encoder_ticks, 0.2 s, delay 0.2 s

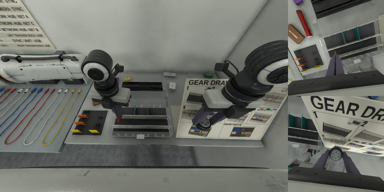R joints 92 65 -83 139 97 -95 74, 299 -234 157, 0 0 -100, 0 -100 0, 56. L joints 90 37 -91 122 89 -89 76, 353 115 113, 0 0 -100, -17 -99 0, 2. Torso joints 394. Base. Head 0 52. Camera 145 0 516, 62 0 -79, 0 -100 0
3095,2793,1104,3629,3153,965,2889,56,3068,2467,1014,3440,3064,1030,2911,2,394,0,0,2048,2049,2639

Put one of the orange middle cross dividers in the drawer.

3095,2793,1104,3629,3154,965,2889,49,3050,2425,1009,3418,3045,1041,3032,0,394,0,0,2048,2050,2639
